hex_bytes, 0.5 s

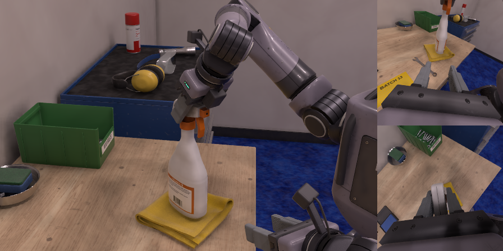R -2 364 809, -37 82 43, 77 1 64, 32. L 133 470 571, -44 37 82, 88 1 47, 45. Camera 629, 0 44 90, 100 -1 0

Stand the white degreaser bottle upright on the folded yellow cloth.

7A97FF87D800800800FFF800800800800800800862
